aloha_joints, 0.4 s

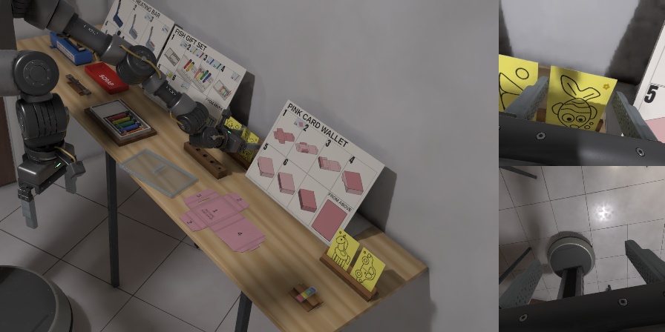R joints 116 27 -111 85 -84 24 145, 578 -258 431, 0 0 -100, 0 -100 0, 110. L joints 57 28 -108 27 -20 -51 -29, 667 632 96, 43 83 -36, 89 -46 0, 85. Torso joints 894. Base. Camera 1199 -946 1226, -25 76 -60, 91 39 11
[1.001, 0.487, -1.888, 0.466, -0.346, -0.882, -0.514, 0.77, 2.024, 0.475, -1.937, 1.491, -1.459, 0.411, 2.536, 1.00, 0.894, 0.000, 0.000, 0.000]

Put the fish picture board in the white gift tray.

[0.999, 0.484, -1.888, 0.459, -0.345, -0.879, -0.516, 0.63, 2.025, 0.475, -1.937, 1.492, -1.459, 0.411, 2.536, 1.00, 0.894, 0.000, 0.000, 0.000]
